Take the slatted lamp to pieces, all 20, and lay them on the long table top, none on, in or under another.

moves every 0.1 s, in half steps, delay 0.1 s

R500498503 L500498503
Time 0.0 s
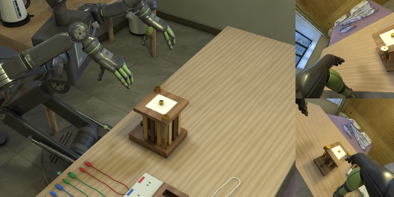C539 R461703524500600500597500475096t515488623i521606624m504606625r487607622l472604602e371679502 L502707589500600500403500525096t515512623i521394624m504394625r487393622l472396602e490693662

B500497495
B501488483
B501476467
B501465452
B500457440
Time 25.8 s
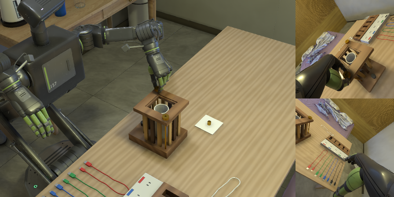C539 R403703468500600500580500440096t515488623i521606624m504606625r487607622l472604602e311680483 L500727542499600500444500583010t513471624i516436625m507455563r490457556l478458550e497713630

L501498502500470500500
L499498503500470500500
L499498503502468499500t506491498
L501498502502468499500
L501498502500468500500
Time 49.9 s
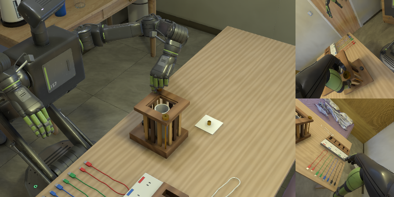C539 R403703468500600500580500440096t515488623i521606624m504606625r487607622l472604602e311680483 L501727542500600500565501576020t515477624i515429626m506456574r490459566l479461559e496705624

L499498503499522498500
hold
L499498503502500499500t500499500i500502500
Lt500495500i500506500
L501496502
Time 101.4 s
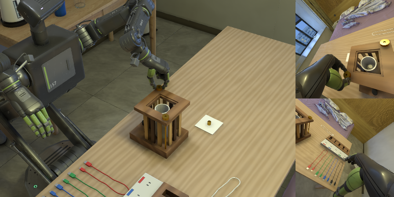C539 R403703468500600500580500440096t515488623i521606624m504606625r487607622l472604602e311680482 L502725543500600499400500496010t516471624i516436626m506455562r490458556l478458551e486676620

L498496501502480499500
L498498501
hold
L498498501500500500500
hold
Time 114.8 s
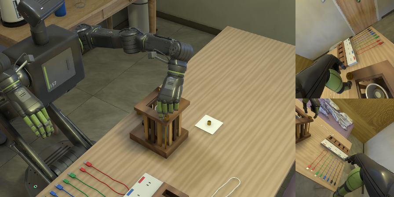C539 R403703468500600500580500440096t515488623i521606624m504606625r487607622l472604602e311680482 L507722500500600500541500591025t515481624i515425625m506457574r490460566l479461559e476694578

L502516504t500492499i500508499m500500499r500500499
L502514504t500497500i500504500m500500501r499500500
L499512503t500492499i500508499m500500499r500500499l500500499
L499508503t500501500i500499500m500500501r500500501l501500500
L499504503
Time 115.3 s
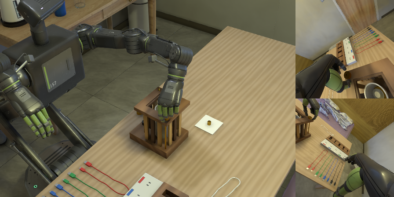C539 R403703468500600500580500440096t515488623i521606624m504606625r487607622l472604602e311680482 L507726500500600500541500591017t515476624i515431625m506457574r490460565l478461559e480697581

Ll500500501
hold
Lt500496500i500503500
hold
hold
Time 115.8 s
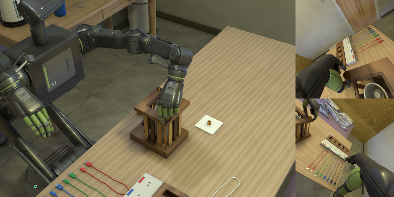C539 R403703468500600500580500440096t515488623i521606624m504606625r487607622l472604602e311680482 L507727500500600500541500591017t515475624i516431625m506457574r490460566l479461560e480697581

Lt500497500i500503500
Li499503500
Lt499497500i499503500
Lt500502500i500504500
Li501504500
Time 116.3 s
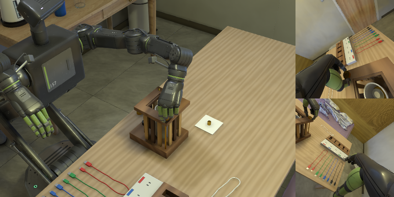C539 R403703468500600500580500440096t515488623i521606624m504606625r487607622l472604602e311680482 L507727500500600500541500591012t515472624i515435625m506457574r490460566l478461560e480697581

Lt500501500i501500500
Lt500489498i501509497m500500499r500500498l500500499
Lt502478494i503519493m500500497r500500497l501500497
Lt503472490i504526489
Lm500500497r500500497l501499497
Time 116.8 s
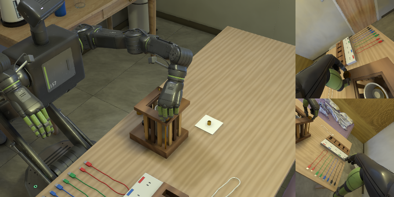C539 R403703468500600500580500440096t515488623i521606624m504606625r487607622l472604602e311680482 L507727500500600500540500591009t515471624i516437625m506457573r490460564l479461558e480697581

Lm500500497r500500497l501500497
Lm500500497r500500497l500500498
L499496503500494500500m500500497r500500497l500500498
L499496503500484500500e515490526
L499496503500472500500m500500497r500499497l500499498
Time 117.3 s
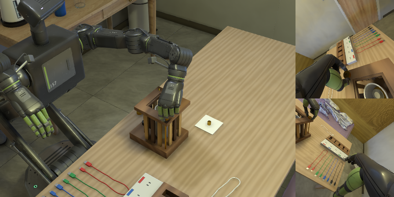C539 R403703468500600500580500440096t515488623i521606624m504606625r487607622l472604602e311680482 L507727500500600500537500593008t515470624i519438625m506457568r490460560l479460554e481697582

L499496503500460500500
L499496503498454501500t506474490m500500497r500499498l500499498
L499496503498448501500
L499496503500442500500t509474490m500499498r500499499l500499499e503464533
L499496503500434500500
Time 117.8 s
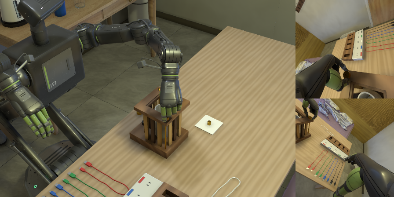C539 R403703468500600500580500440096t515488623i521606624m504606625r487607622l472604602e311680482 L507727500500600500497500600008t512470624i519438625m506457564r490459557l479459552e487693594

L499496503500428500500
L499498503500420500500t510474490m500499499r499499499e471444497
L498498501500414500500
L498498501500410500500
L498498501500408500500
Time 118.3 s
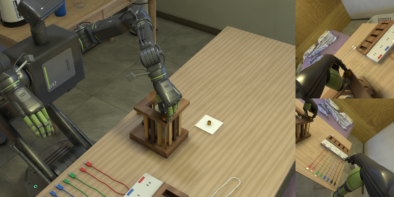C539 R403703468500600500580500440096t515488623i521606624m504606625r487607622l472604602e311680482 L507727500500600500432500573009t513470624i519438625m506455563r490458556l478458551e481680596

L498498501500408500500
L497498499502412499500t510473490r500499499e453510427
L499496498502418499500e460534423
L499498498500430500500e467548429
L499498498500442500500e470550437
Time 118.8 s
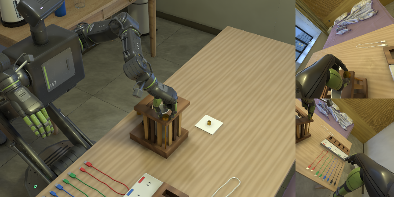C539 R403703468500600500580500440096t515488623i521606624m504606625r487607622l472604602e311680482 L507727500500600500400500503009t514471624i519438625m506455563r490457556l478458551e470679579

L498498501500460500500t511473489
L498498501500482500500
hold
hold
L501498502
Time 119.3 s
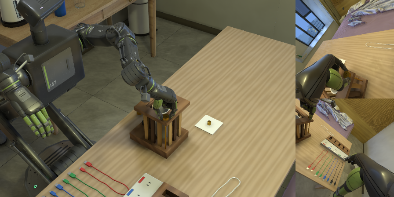C539 R403703468500600500580500440096t515488623i521606624m504606625r487607622l472604602e311679482 L507727501501600500402501480009t516471624i519438625m506455563r490457556l478458551e465685571

hold
hold
hold
Lt505483495i500516494
L499498498t501497499i500503499
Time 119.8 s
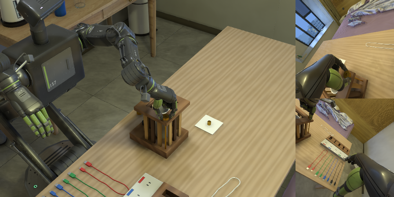C539 R403703468500600500580500440096t515488623i521606624m504606625r487607622l472604602e311679482 L507727501501600500402501480009t517471624i519438625m506455563r490457556l478458551e466685571

L498498496t500502500i501498500
Lt500503500i501496500
L498500501501500502500t500506500i500494500m500501502r500501501l500501501
L499500503t499506500i498493500m500501505r500501502l500501504
Lt499504500i498496500m500500506r500502506l500501503
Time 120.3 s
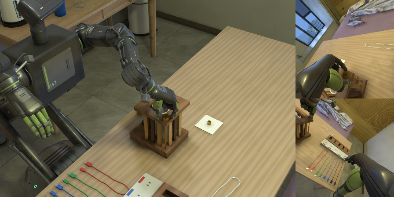C539 R403703468500600500580500440096t515488623i521606624m504606625r487607622l472604602e311679482 L507727500500600500402500480017t517476624i518432625m506455564r490458556l478459552e465685570

Lt499501500i498498500m500500506r500501504l501501505
L500498504500510500500i498500500m500500506r500503504l501501504e515502511
L500498504500538500500m500501505r500502503l501501504e545502542
L502498504500568500500r500501503
L502498504498590501500
